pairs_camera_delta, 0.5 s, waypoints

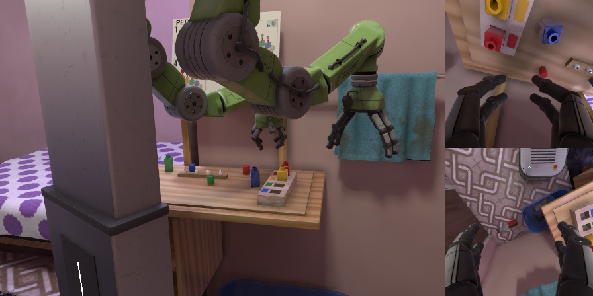R 345 -4 929, 5 96 26, -72 -14 68, 126, tips 18 -74 147, 18 74 147, -18 74 147, -18 -74 147. L 169 -18 1356, 8 74 67, -100 7 4, 42, tips 18 29 146, 18 -29 147, -18 -28 146, -18 29 146. Base. Camera 472, -4 -97 -24

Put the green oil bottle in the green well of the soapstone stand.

R: position x=-10 y=-5 z=-1 rotation rx=+0.1 ry=+0.1 rz=-0.6 thumb thumb_x=+0 thumb_y=+0 thumb_z=+0 index index_x=+0 index_y=+0 index_z=+0 middle middle_x=+0 middle_y=+0 middle_z=+0 ring ring_x=+0 ring_y=+0 ring_z=+0 | L: position x=-9 y=-2 z=-1 rotation rx=+0.0 ry=+0.1 rz=-0.6 grip=-1 thumb thumb_x=+0 thumb_y=+0 thumb_z=+0 index index_x=+0 index_y=+0 index_z=+0 middle middle_x=+0 middle_y=+0 middle_z=+0 ring ring_x=+0 ring_y=+0 ring_z=+0 | base forward=+14 left=-15 turn_left=+3.0
